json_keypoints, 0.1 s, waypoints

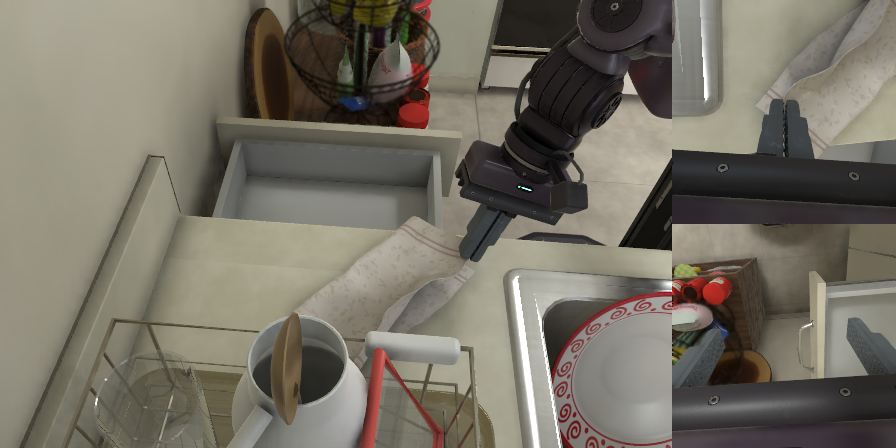R 376 9 1113, 0 0 -100, 0 100 0, 110. L 412 399 965, 30 20 -93, 95 -1 30, 2. Camera 536 825 1490, 5 -65 -76, -100 -9 1
{"right": {"points": [375.9, 8.7, 1233.1, 375.5, -56.4, 1113.2, 375.6, 73.6, 1113.1]}, "left": {"points": [376.0, 375.2, 1077.3, 422.2, 399.4, 968.7, 401.7, 399.5, 962.2]}}

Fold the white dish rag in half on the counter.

{"right": {"points": [375.7, 9.0, 1233.3, 375.5, -56.1, 1113.4, 375.6, 73.9, 1113.3]}, "left": {"points": [375.0, 375.5, 1076.6, 420.5, 400.1, 967.9, 401.5, 400.2, 961.8]}}
